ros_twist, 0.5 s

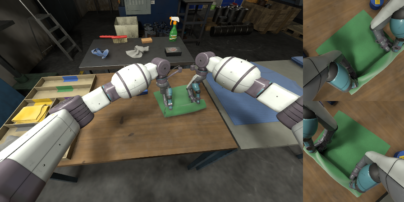R 639 -340 842, -79 -12 -60, 56 27 -79, 2, tips 21 45 154, 29 68 155, 6 67 154. L 612 -162 842, -79 -13 -60, -61 8 79, 3, tips 22 -44 154, 29 -68 155, 6 -67 155. Base. Head -6 50. Camera 205 -8 1407, 63 -6 -77, -10 -100 0

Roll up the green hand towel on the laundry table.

right_twist: {linear: {x: -0.004, y: -0.002, z: 0.005}, angular: {x: 0.00, y: 0.00, z: 0.00}}
right_gripper: {position: 0.025}
right_thumb: {thumb_x: 0.001, thumb_y: -0.028, thumb_z: 0.000}
right_index: {index_x: 0.000, index_y: 0.028, index_z: -0.001}
right_middle: {middle_x: 0.000, middle_y: 0.029, middle_z: 0.001}
left_twist: {linear: {x: -0.003, y: 0.001, z: 0.003}, angular: {x: 0.00, y: 0.00, z: 0.00}}
left_gripper: {position: 0.027}
left_thumb: {thumb_x: -0.001, thumb_y: 0.027, thumb_z: -0.001}
left_index: {index_x: 0.001, index_y: -0.027, index_z: -0.003}
left_middle: {middle_x: 0.000, middle_y: -0.029, middle_z: -0.001}
cmd_vel: {linear: {x: 0.000, y: 0.000}, angular: {z: 0.000}}
head: {pan: 0.00, tilt: 0.00}
